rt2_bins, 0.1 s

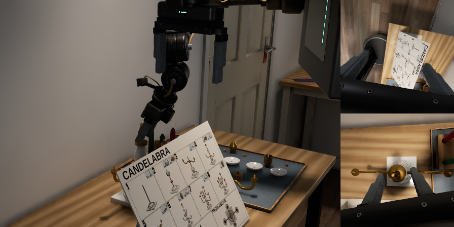R 550 -166 1006, 42 -12 -90, -27 -96 0, 53. L 420 294 1308, 0 0 -100, 87 -50 -1, 110. Camera 399 1167 1507, 5 -95 -31, -100 -7 3

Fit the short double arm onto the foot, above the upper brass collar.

0 119 124 139 130 133 125 133 128 128 128 128 128 128 0
